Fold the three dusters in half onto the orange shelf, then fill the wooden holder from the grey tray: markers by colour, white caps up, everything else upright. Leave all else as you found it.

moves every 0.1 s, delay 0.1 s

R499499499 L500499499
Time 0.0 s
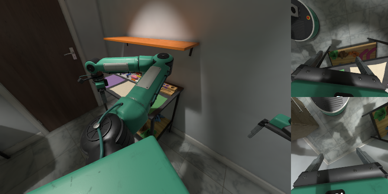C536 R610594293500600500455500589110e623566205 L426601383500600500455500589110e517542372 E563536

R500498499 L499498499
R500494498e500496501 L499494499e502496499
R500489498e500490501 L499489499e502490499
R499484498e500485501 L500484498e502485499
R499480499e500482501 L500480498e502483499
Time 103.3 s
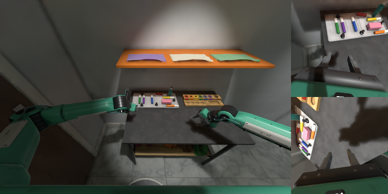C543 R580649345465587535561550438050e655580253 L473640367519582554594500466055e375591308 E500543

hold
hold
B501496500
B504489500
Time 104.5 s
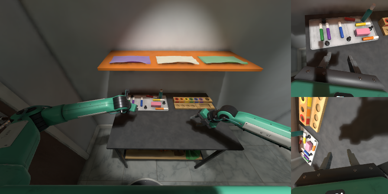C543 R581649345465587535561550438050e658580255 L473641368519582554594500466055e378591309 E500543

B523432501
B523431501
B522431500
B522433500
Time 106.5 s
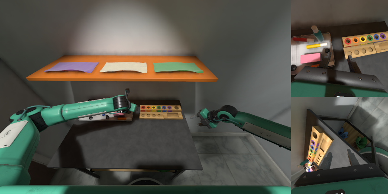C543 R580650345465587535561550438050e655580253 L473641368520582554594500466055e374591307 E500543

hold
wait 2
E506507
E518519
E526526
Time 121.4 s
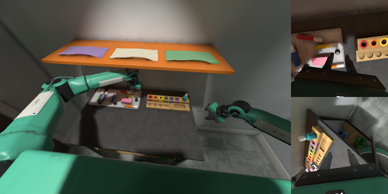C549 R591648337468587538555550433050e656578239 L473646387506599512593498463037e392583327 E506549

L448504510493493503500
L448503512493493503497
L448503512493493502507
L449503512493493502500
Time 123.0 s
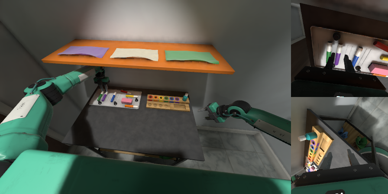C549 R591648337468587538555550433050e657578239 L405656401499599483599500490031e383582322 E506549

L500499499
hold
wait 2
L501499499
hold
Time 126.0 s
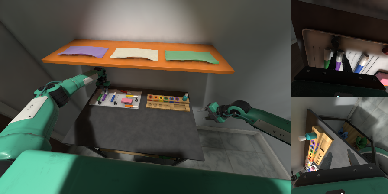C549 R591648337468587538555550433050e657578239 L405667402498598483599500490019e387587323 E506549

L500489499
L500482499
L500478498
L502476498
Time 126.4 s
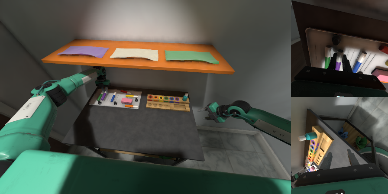C549 R591648337468587538555550433050e657578239 L405661402498599483599500490019e385584323 E506549

L506478498501501499500
L518482497505505497500
L530486496509509495500
L538488494511511494500
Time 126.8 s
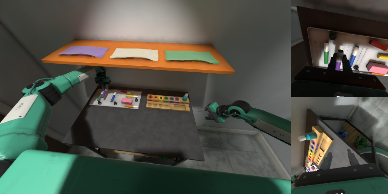C549 R591648337468587538555550433050e657578239 L412653401501599490599498483019e380581320 E506549

L540489493512511493500e488497493
L542489494512511493500
L542489495511512493500
L543490496511512494500
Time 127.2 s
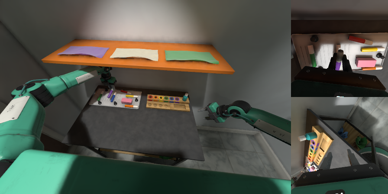C549 R591648337468587538555550433050e657578239 L430649399509599506594493466019e376580318 E506549

L542490496512511494500
L542489495512511493500
L541489495511511493500
L541489495511511494500
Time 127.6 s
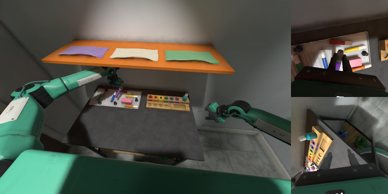C549 R591648337468587538555550433050e657578239 L447645398520596520586493450019e375582317 E506549

L542490495512512494500
L543490494512512493500
L544490493512511493500
L544489493512511494500
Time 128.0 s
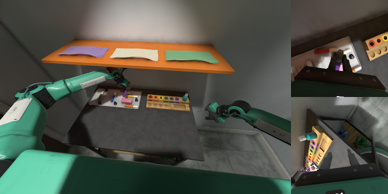C549 R591648337468587538555550433050e657578239 L465641396532589531576495436019e377584318 E506549

L543490493511511494500e510506505
L541491494510511492500e510506505
L541493494509511490500
L541493493507512489500
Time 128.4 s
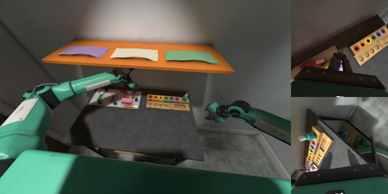C549 R591648337468587538555550433050e656578239 L483638394546580538565498424019e381587320 E506549

L542493491505512488500
L542494491505511487500
L542496492505511487500
L542496493505511487500
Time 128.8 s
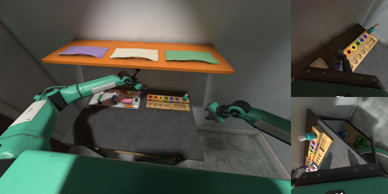C549 R591648337468587538555550433050e656578239 L501636391565568534551494414019e387593321 E506549

L543496493504512488500
L543495493505511488500
L543495492505511487500
L542496490505511487500
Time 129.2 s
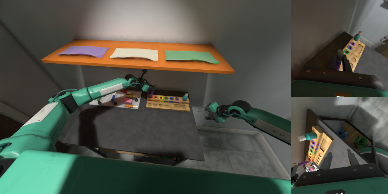C549 R591648337468587538555550433050e656578239 L519634388581553525534492406019e397601322 E506549

L541496490505511487500
L541496490505511488500
L541495491505512488500
L541495491505512487500
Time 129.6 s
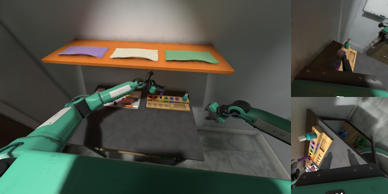C549 R591648337468587538555550433050e656578239 L537633385592537514517494402019e411612321 E506549

L540495491505511487500
L539497491505510488500
L537498492504510489500
L529501495503507493500
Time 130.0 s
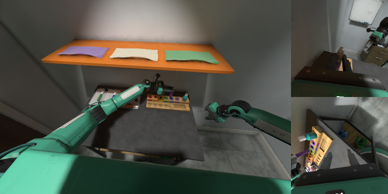C549 R591648337468587538555550433050e656578239 L553632382598519501501499400019e431621318 E506549

L520503498
L514506499
L512506498
L509505498
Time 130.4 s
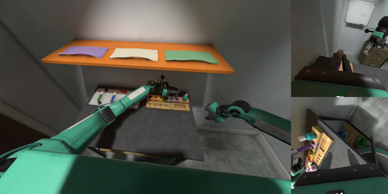C549 R591648337468587538555550433050e656578239 L561635381599517498498500400019e439622317 E506549

L507504498
hold
hold
L499498499
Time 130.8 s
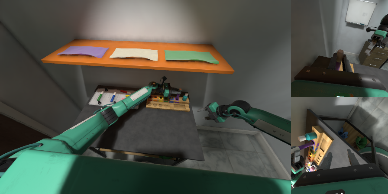C549 R591648337468587538555550433050e656578239 L563636381598517499498500400019e441622317 E506549

hold
hold
L500501499
L500503499
L500504499
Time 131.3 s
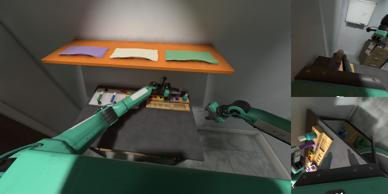C549 R591648337468587538555550433050e656578239 L563637381598517498498500400019e442622317 E506549

L499505499
L499505499
L498504499
L498504499
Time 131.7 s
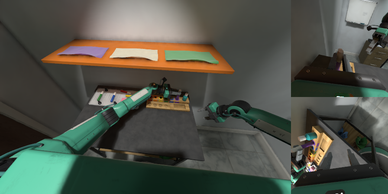C549 R591648337468587538555550433050e656578239 L563639381598517498498500400019e443623316 E506549

L498505499
L499505499
L499505499
L499505499
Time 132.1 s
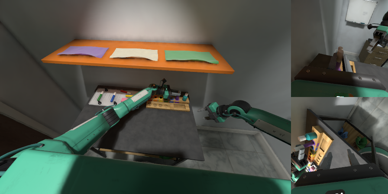C549 R591648337468587538555550433050e656578239 L563642381598517499498500400019e444624315 E506549

L500504499
L500504499
L499504499
L499504499
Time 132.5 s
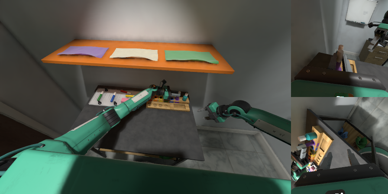C549 R591648337468587538555550433050e656578239 L563644381598517499498500400019e445624315 E506549

L499504499
L499504498
L499504499
L499504499
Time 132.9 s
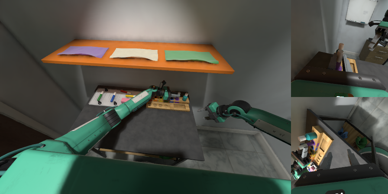C549 R591648337468587538555550433050e656578239 L564646381599517499498501400019e446625315 E506549

L499499499
hold
hold
hold
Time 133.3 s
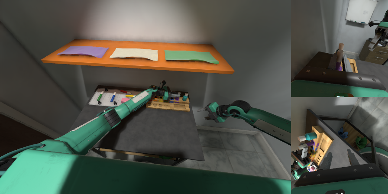C549 R591648337468587538555550433050e656578239 L564646381598517498498500400019e446624314 E506549

hold
hold
L499499499500500500515
L499499499500500500513
hold
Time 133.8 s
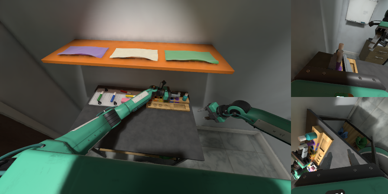C549 R591648337468587538555550433050e656578239 L563646381598517499498500400032e446624314 E506549

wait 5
L498498499
hold
hold
hold
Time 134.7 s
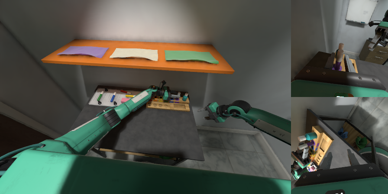C549 R591648337468587538555550433050e656578239 L563646381598517499498500400032e445624314 E506549

L494498499
L488497499
L480496499
L475495499
L472494500499499500500
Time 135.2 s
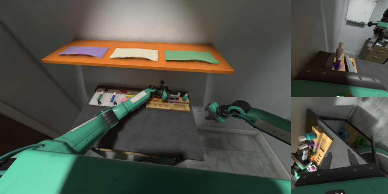C549 R591648337468587538555550433050e656578239 L558645381598517499499500400032e438626314 E506549

L471494501499497502500
L469497503498494506500
L466499505497491510500
L464500507496489511500
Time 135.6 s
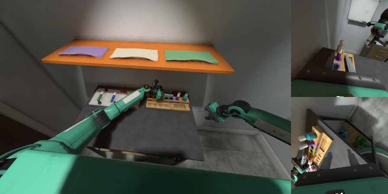C549 R591648337468587538555550433050e656578239 L546644382597523504505498400032e423624315 E506549

L464500507495489512500
L464501506495489512500
L464500507495488512500
L464501506495488512500
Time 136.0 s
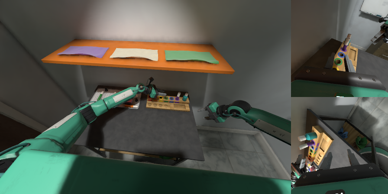C549 R591648337468587538555550433050e656578239 L531644385590540518522494403032e406613319 E506549

L464501506495489513500
L463502506495489513500
L462501506495489513500
L461501506495488512500
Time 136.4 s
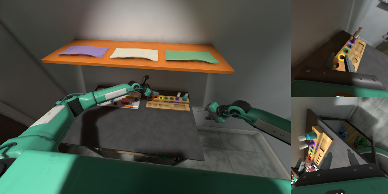C549 R591648337468587538555550433050e656578239 L516645388577557528539493408032e395601322 E506549

L461502505495488512503
L461502504495488513500
L463500505495489513496
L463501506495489512500
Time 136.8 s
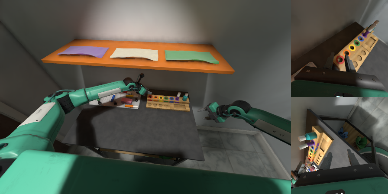C549 R591648337468587538555550433050e656578239 L500646391560572536555495417035e389595321 E506549

L463502505495489512500
L462501504493488511500
L463501503491488509500
L462503503489489507500
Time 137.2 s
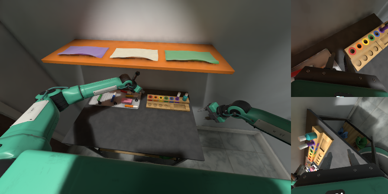C549 R591648337468587538555550433050e656578239 L485647393542583537569498427030e385591321 E506549

L462504503488489507500
L463503503488488506500
L464502503488488506500
L463502503488489506500
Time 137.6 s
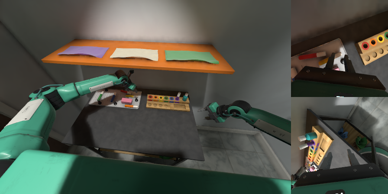C549 R591648337468587538555550433050e656578239 L470649394528592528580494441030e382588320 E506549

L463503502488489507500e500491503
L463503502488489507500e500490503
L464502503489488506500
L464502503489488506500
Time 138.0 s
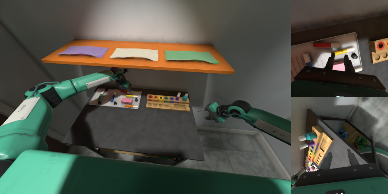C549 R591648337468587538555550433050e657578239 L455650396516598515589492456030e381584321 E506549

L463503503488489506500
L463503503488489506500
L464503503488489506500
L465502503488488507500
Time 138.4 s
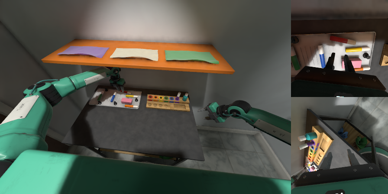C549 R591648337468587538555550433050e657578239 L440652397507600500596494473030e383582322 E506549

L466502503489489507500
L470505502490490506500
L477509501492492504500
L486510500
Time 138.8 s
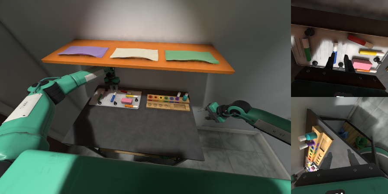C549 R591648337468587538555550433050e657578239 L427654398500599485599499488030e387582325 E506549

L494510499499499501500
hold
hold
L500499499
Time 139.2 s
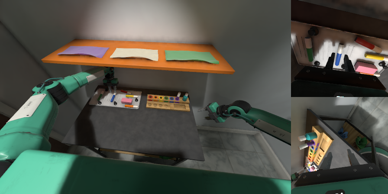C549 R591648337468587538555550433050e657578239 L425657399499598482600500490030e388583325 E506549

hold
hold
hold
L500500499
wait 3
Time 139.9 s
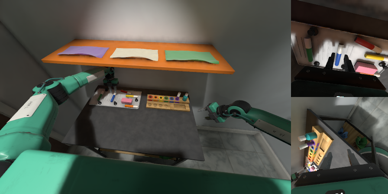C549 R591648337468587538555550433050e657578239 L425657399498598482600500490030e388584325 E506549

L500503499
L499507499
L499511500
L499513501
L500514501
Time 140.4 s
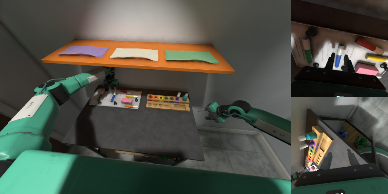C549 R591648337468587538555550433050e657578239 L425661399499598482600500490030e390586325 E506549

L500514500
L500512499
L499508499
L499503499
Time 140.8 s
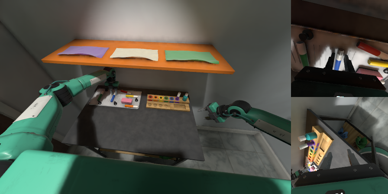C549 R591648337468587538555550433050e657578239 L425667399498598482600500490030e392588325 E506549

hold
hold
hold
L499499499501500500493
hold
